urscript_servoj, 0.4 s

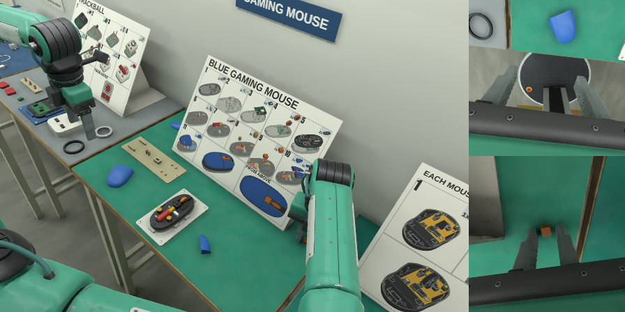R joints 62 69 -64 92 -100 90 -163, 572 -500 817, 0 0 -100, 8 -100 0, 25. L joints 94 28 -80 122 -80 98 -96, 420 53 982, 0 0 -100, -20 -98 0, 77. Torso joints 544. Camera 76 -563 1478, 65 37 -67, 55 -83 7
servoj([1.0772, 1.1971, -1.1217, 1.6105, -1.7454, 1.5644, -2.8469]) # right
rq_move(198) # right
servoj([1.6477, 0.4908, -1.3911, 2.1375, -1.4001, 1.7104, -1.6792]) # left
rq_move(76) # left
set_torso([0.544])

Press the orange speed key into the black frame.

servoj([1.0721, 1.1967, -1.1232, 1.6115, -1.7486, 1.5578, -2.8445]) # right
